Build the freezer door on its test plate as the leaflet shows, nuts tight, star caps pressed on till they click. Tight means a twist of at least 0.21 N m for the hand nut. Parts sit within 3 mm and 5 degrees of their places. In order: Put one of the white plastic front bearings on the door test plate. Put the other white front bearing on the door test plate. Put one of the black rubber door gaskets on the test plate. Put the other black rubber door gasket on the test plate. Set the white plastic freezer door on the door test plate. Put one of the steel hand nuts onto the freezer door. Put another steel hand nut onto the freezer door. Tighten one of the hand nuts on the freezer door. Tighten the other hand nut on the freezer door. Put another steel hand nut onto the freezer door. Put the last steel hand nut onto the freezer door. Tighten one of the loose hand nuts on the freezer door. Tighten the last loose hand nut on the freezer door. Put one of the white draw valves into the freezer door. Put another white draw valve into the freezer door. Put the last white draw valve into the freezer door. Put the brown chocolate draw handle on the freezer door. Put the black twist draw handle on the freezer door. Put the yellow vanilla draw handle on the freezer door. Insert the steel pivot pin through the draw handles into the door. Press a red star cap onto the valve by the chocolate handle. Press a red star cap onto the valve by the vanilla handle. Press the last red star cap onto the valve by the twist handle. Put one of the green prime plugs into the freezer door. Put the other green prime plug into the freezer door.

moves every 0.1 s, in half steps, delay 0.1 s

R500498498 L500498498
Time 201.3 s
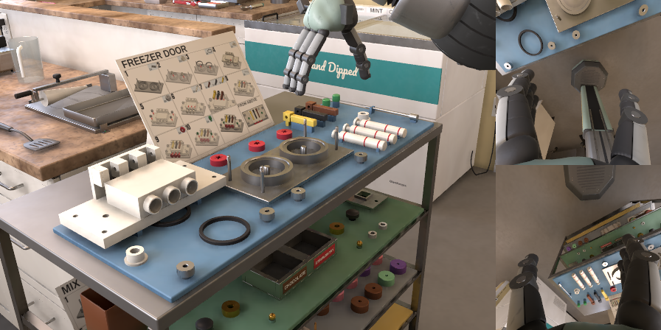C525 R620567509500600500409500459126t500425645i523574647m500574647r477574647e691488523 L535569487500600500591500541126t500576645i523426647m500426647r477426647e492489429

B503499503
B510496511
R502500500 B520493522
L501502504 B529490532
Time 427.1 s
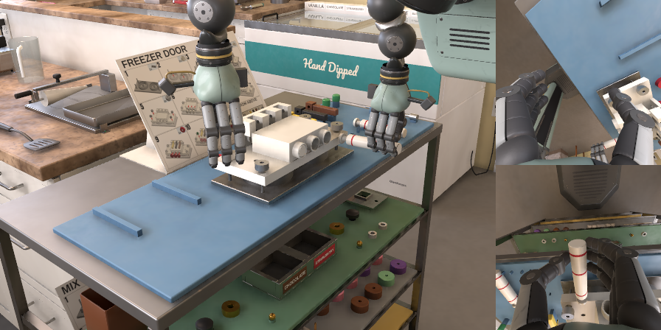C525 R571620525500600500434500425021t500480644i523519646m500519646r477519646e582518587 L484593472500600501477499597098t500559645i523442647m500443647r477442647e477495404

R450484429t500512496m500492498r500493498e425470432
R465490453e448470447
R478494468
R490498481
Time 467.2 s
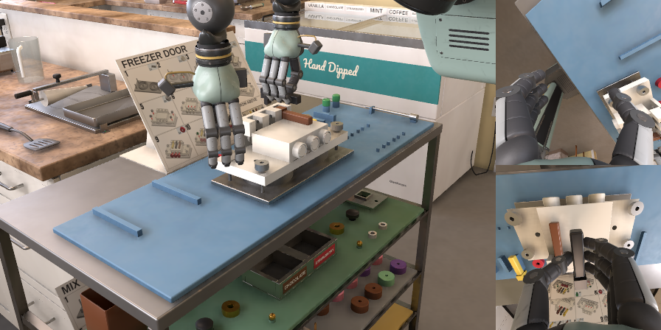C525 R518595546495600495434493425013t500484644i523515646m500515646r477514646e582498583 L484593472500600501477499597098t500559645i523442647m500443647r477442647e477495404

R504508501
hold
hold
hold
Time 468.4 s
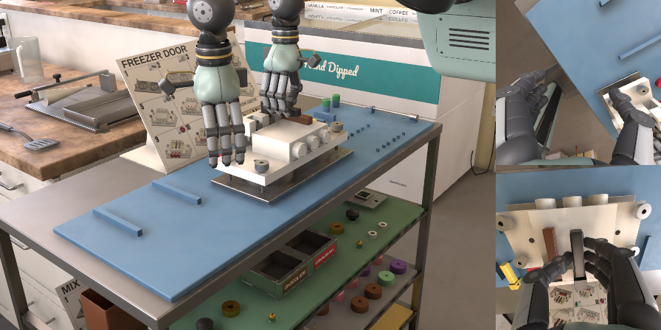C525 R518602545497600493434492425013t500484644i523515646m500515646r477514646e580502584 L484593472500600501477499597098t500559645i523442647m500443647r477442647e477495404

R504498501
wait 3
R504498501
hold
hold
R504506501
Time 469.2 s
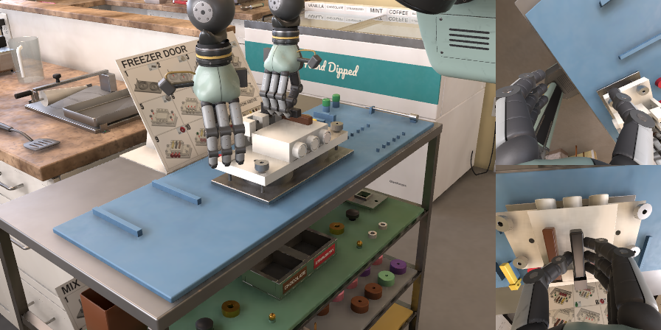C525 R518602546497600493434492425013t500484644i523515646m500515646r477514646e581502584 L484593472500600501477499597098t500559645i523442647m500443647r477442647e477495404

R504512501
R504512501
R502508500
R502504498m500494498
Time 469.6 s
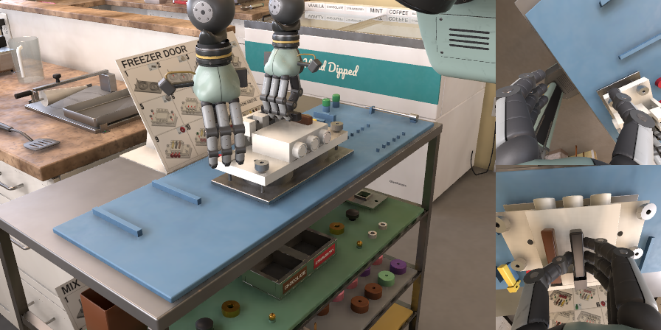C525 R518605546497600493434492425011t500485644i523514646m500514646r477514646e580504584 L484593472500600501477499597098t500559645i523442647m500443647r477442647e477495404

R504500499
Rm500495498
Rt500510496i500495498
hold
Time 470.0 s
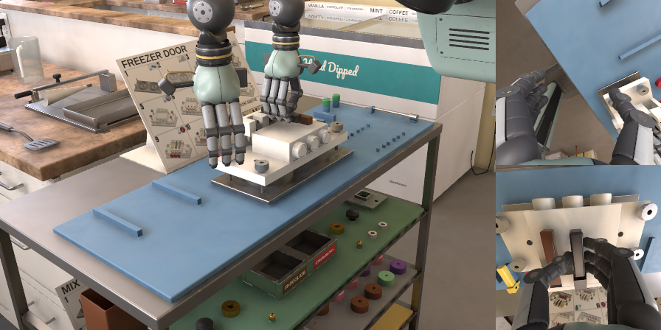C525 R518605546497600493434492425013t500484645i523515646m500515646r477514647e580504584 L484593472500600501477499597098t500559645i523442647m500443647r477442647e477495404

R502508498500502502500
R501516496499504504500i500494498m500494498
R501516496
R502510498
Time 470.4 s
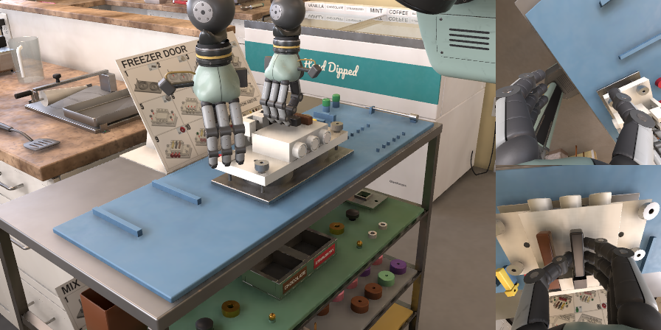C525 R518608545495600493433491426011t500485644i523514646m500514646r477513646e580506584 L484593472500600501477499597098t500559645i523442647m500443647r477442647e477495404

hold
R504500501
hold
hold
Rt500509497i500496499m500496499r500496499
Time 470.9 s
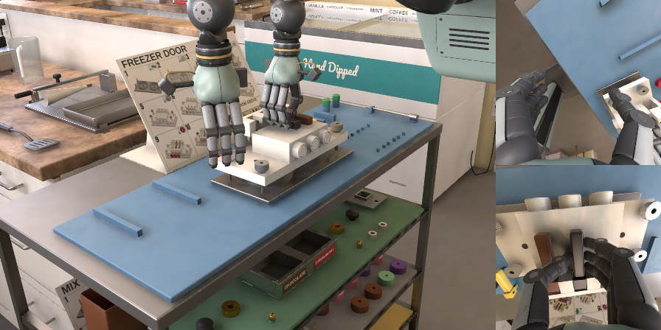C525 R518609545495600493433491426013t500484644i523515646m500514646r477514646e580507584 L484593472500600501477499597098t500559645i523442647m500443647r477442647e477495404

Rt500503499i500498500m500499500r500499500
Rt500499500i500500499m500500499r500500499
Ri500500499m500500499r500500499
Ri500501500m500501500r500501500
